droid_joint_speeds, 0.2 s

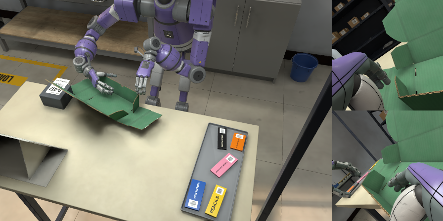R joints 11 51 2 101 132 -58 -16, 376 -209 857, -23 94 -26, 97 25 5, 96, tips 14 -10 123, 22 106 124, 3 106 126, -13 107 121. L joints 51 4 -57 131 -29 -106 45, 430 -29 906, 34 1 -94, -94 -3 -34, 61, tips 15 -9 125, 21 -84 125, 4 -85 125, -12 -85 121. Torso joints 390. Base. Camera 1414 398 1916, -64 -20 -74, -28 96 -2

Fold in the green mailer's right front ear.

[-0.01, 0.07, 0.06, 0.12, 0.01, 0.06, 0.13, 0.00, 0.002, 0.009, 0.000, 0.000, 0.000, 0.000, 0.000, 0.000, 0.000, 0.000, 0.000, 0.000, 0.00, 0.00, 0.00, 0.00, 0.00, 0.00, 0.00, 0.37, 0.000, 0.000, 0.000, 0.000, 0.000, 0.000, 0.000, 0.000, 0.000, 0.000, 0.000, 0.000, 0.000, 0.000, 0.000, 0.00]
